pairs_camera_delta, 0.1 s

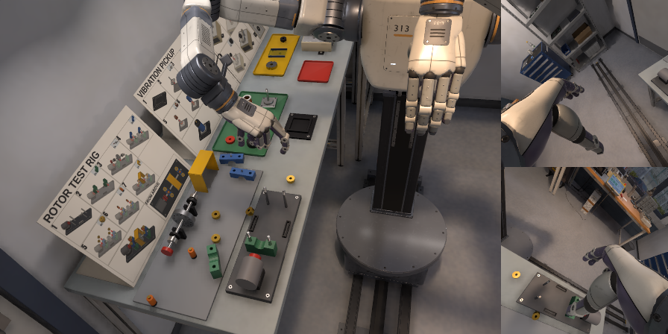R 27 -53 953, 16 68 72, 94 12 -32, 90, tips 15 -6 124, 24 100 125, 6 99 125, -10 40 66, -22 39 60. L 273 -106 670, 16 67 72, 30 -73 61, 96, tips 15 12 123, 21 -106 124, 4 -106 125, -13 -107 122, -28 -104 102. Base. Camera 948, -16 -67 -73

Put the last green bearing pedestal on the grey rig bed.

R: position x=-1 y=+5 z=-1 rotation rx=+0.3 ry=+0.1 rz=-0.1 thumb thumb_x=+0 thumb_y=+0 thumb_z=+0 index index_x=+0 index_y=-1 index_z=+0 middle middle_x=+0 middle_y=+0 middle_z=+0 ring ring_x=+0 ring_y=+0 ring_z=+0 little little_x=+0 little_y=+0 little_z=+0 | L: position x=-2 y=+6 z=-2 rotation rx=+0.4 ry=+0.1 rz=-0.1 | base forward=+2 left=+0 turn_left=+0.0
